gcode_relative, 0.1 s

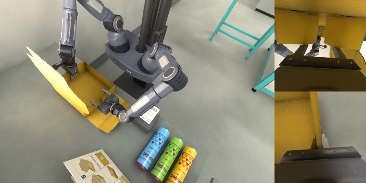R 497 -176 21, 16 -2 -99, -2 -100 2, 11. L 501 86 94, -1 -98 -20, 100 -1 0, 85. Base. Camera 785 490 927, -47 -26 -84, -62 78 11

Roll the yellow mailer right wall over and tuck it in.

T1 G91 G1 X0.1 Y-1.3 Z-0.5 A-1.0 B0.1 C-0.1 S26.6
T2 G91 G1 X0.0 Y0.0 Z0.0 A0.0 B0.0 C0.0 S84.9
